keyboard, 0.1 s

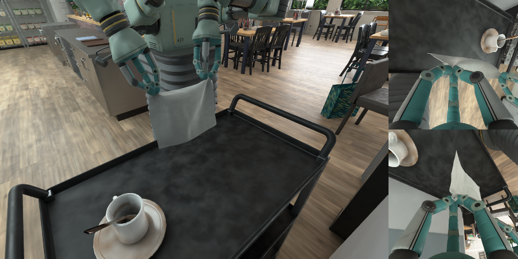R -116 196 472, 40 91 -7, 59 -20 78, 0, tips 0 -6 147, 7 6 148, -5 4 148. L 31 195 576, -6 91 -40, -14 -40 -90, 0, tips 0 6 148, 9 -6 148, -6 -2 148. Camera 1279, -1 57 82, 100 2 0

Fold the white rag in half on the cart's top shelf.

R> d1 z40 L> z39
